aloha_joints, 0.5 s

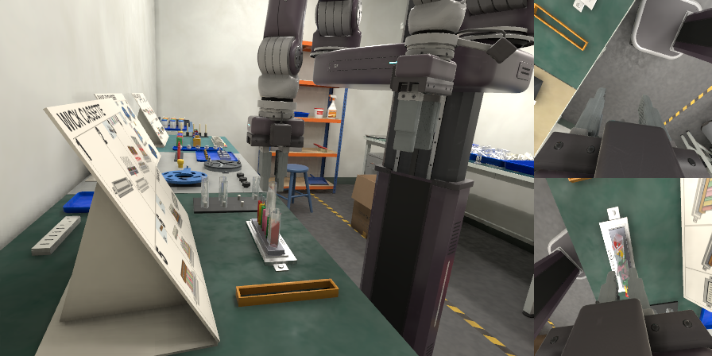R joints -30 57 15 97 1 10 -39, 391 0 129, 0 0 -100, 92 -38 0, 18. L joints 1 -1 60 117 -1 4 -85, 267 192 232, 0 0 -100, -100 -8 0, 50. Torso joints 889. Base. Camera 746 456 284, -58 -78 -24, -81 59 6
[0.012, -0.015, 1.044, 2.042, -0.017, 0.069, -1.483, 0.53, -0.517, 1.002, 0.265, 1.691, 0.015, 0.182, -0.676, 0.19, 0.889, 0.000, 0.000, 0.000]

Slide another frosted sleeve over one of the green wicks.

[0.012, -0.015, 1.044, 2.042, -0.017, 0.069, -1.483, 0.53, -0.519, 0.992, 0.264, 1.696, 0.012, 0.187, -0.671, 0.16, 0.889, 0.000, 0.000, 0.000]
